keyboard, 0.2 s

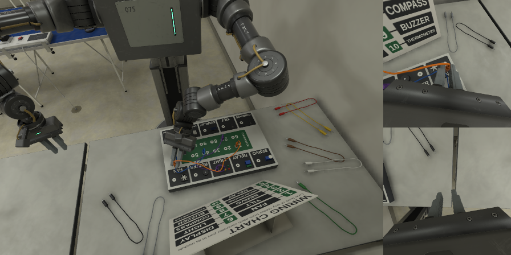R -518 599 347, 6 99 -13, -91 0 -41, 22. L -109 705 322, -26 73 -63, -92 0 39, 11. Base. Camera 831, -5 82 57, 100 6 0

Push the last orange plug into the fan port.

L> a7 f14 s19 x11
